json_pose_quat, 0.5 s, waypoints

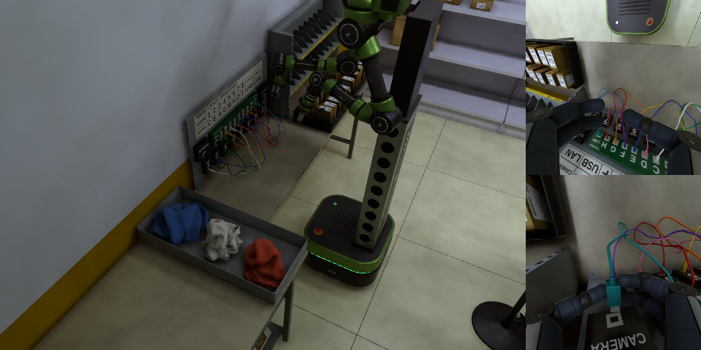R 547 -51 203, 7 17 -98, -3 99 17, 11, tips 0 -14 129, 12 14 130, -12 14 130. L 292 172 302, 28 -37 -89, 9 93 -36, 22, tips 0 20 130, 12 -19 130, -12 -19 131. Base. Camera -375 1806 1490, 35 -65 -67, -88 -48 1
{"right": {"position": [0.547, -0.051, 0.203], "rotation": [0.035, -0.013, 0.996, 0.084], "gripper": 0.011, "thumb": [0.000, -0.014, 0.129], "index": [0.012, 0.014, 0.130], "middle": [-0.012, 0.014, 0.130]}, "left": {"position": [0.292, 0.172, 0.302], "rotation": [0.146, 0.016, 0.971, -0.190], "gripper": 0.022, "thumb": [0.000, 0.020, 0.130], "index": [0.012, -0.019, 0.130], "middle": [-0.012, -0.019, 0.131]}, "base": [0.000, 0.000, 0.000]}

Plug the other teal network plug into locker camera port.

{"right": {"position": [0.578, -0.052, 0.183], "rotation": [0.008, -0.002, 0.999, 0.032], "gripper": 0.000, "thumb": [0.000, 0.000, 0.121], "index": [0.012, 0.002, 0.123], "middle": [-0.012, 0.002, 0.124]}, "left": {"position": [0.292, 0.173, 0.302], "rotation": [0.146, 0.017, 0.971, -0.190], "index": [0.012, -0.018, 0.130], "middle": [-0.012, -0.020, 0.131]}}
